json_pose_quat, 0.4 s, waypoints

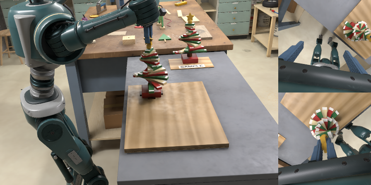R 442 -123 291, -1 0 -100, -84 -54 1, 12. L 401 112 431, 0 0 -100, 0 -100 0, 110. Base. Camera -139 -1273 708, 36 81 -47, 90 -44 -7
{"right": {"position": [0.442, -0.123, 0.291], "rotation": [0.001, 0.879, -0.477, -0.004], "gripper": 0.012}, "left": {"position": [0.401, 0.112, 0.431], "rotation": [0.000, 1.000, 0.001, 0.000], "gripper": 0.110}, "base": [0.000, 0.000, 0.000]}

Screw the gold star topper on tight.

{"right": {"position": [0.443, -0.123, 0.291], "rotation": [0.005, 0.718, -0.696, -0.002], "gripper": 0.052}, "left": {"position": [0.401, 0.112, 0.430]}}
